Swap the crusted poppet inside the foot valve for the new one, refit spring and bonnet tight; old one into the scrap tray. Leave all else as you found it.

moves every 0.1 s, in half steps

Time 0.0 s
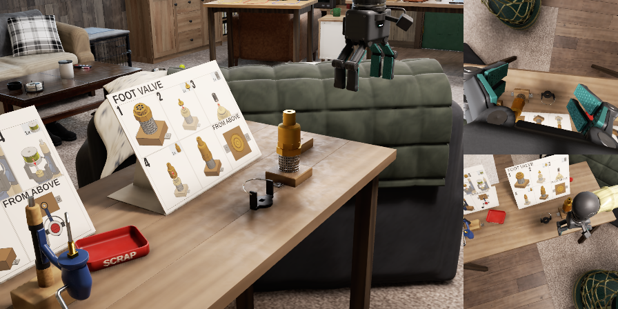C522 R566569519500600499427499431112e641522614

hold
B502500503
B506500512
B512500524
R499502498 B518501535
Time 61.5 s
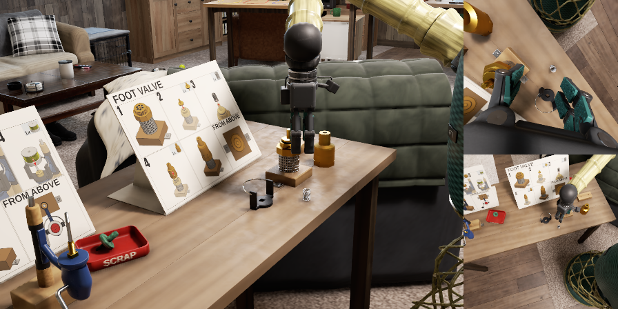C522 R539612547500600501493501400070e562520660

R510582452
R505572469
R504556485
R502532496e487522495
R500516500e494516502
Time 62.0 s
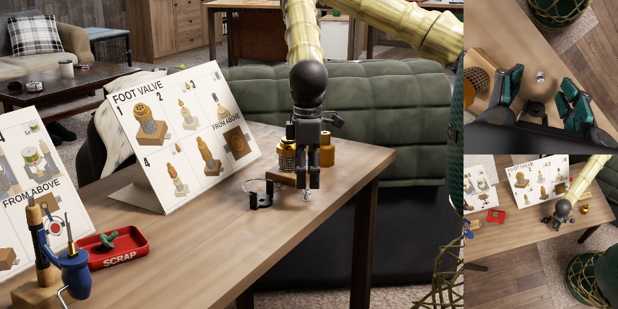C522 R541629539500600500493500400070e553526651

R500506500
hold
hold
R500500500
hold
hold
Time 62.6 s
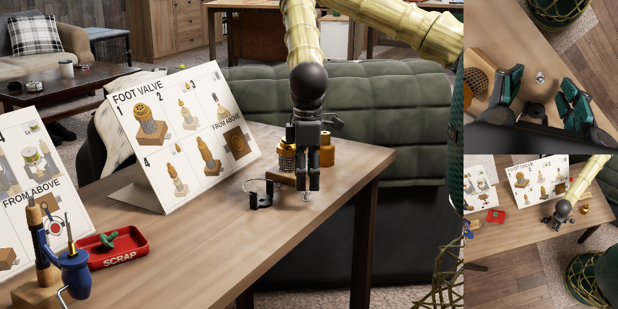C522 R541630539500600500493500400070e553527651

R500512500500500500462
R500526500
R500534500
R500534500
R500524500
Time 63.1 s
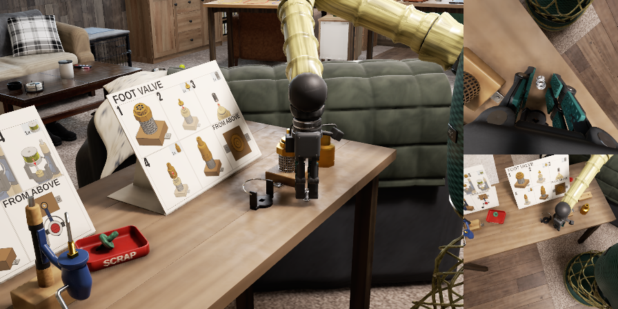C522 R540637539500600500493500400032e551530650

R502514499
R502506499
hold
hold
R500500500500500500479
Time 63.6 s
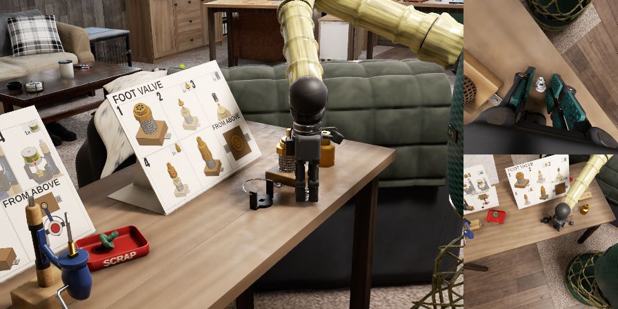C522 R541638539500600500493500400032e550531649

hold
hold
hold
hold
hold
R500482500
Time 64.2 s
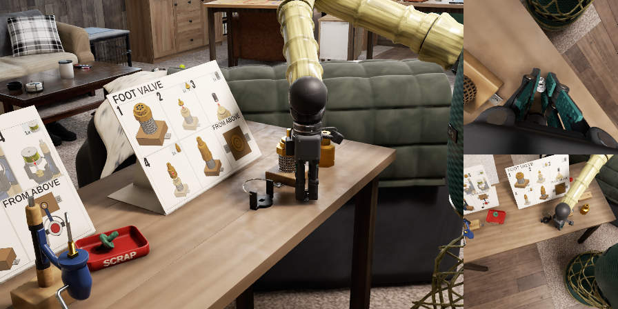C522 R541638539500600500493500400014e550531650

R500460503
R497432517
R493414532
R490406548
R488410560
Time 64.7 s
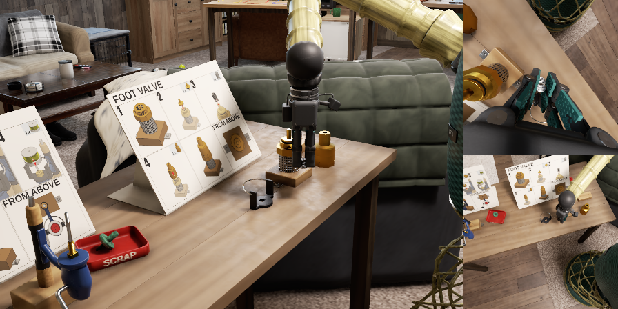C522 R539617548500600499493499400014e560523659

R485416569e564484570
R482424576
R481436584
R482450583
R486480564
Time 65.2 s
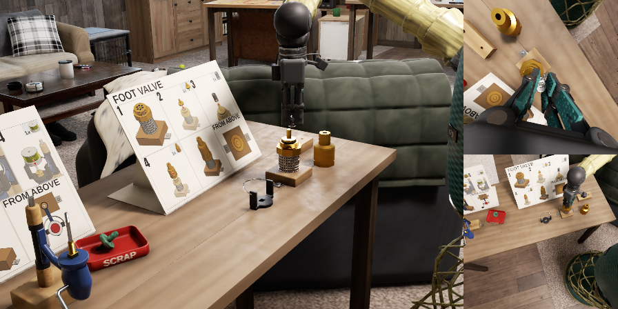C522 R534600568500600499493499400014e578521678

R490508541
R494520519
R499514506
R500508500
hold
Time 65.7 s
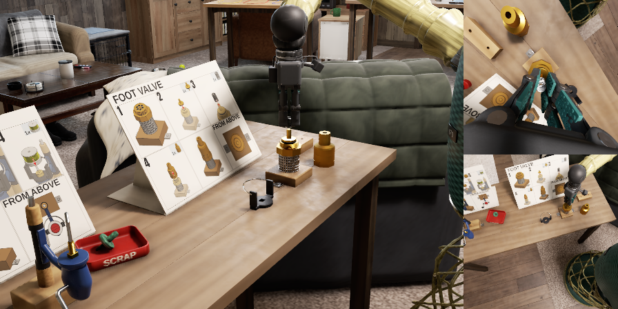C522 R533604572500600500493500400014e580524681

hold
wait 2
R502502499
R502508499
R500510500
R500510500
